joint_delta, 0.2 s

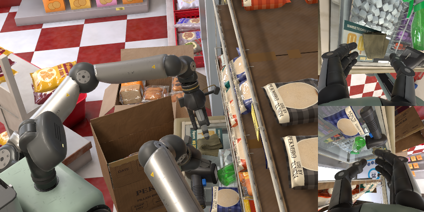R joints -11 115 66 141 -73 27 60, 416 -221 1007, 57 23 -79, -38 93 0, 19, tips 0 -19 145, 23 17 147, 0 18 147, -23 17 147. L joints 124 -2 -132 55 -46 64 -140, 651 -42 888, -7 -34 -94, -58 -75 31, 77, tips 0 57 149, 23 -41 147, 0 -38 147, -23 -44 150. Torso joints 477. Camera -379 -1018 2109, 52 60 -61, 69 -71 -11

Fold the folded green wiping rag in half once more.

R500500500500500500500501t500499500i500500500m500500500r500500500 L500500500500500500500508t500504500i500495500m500495500r500492500
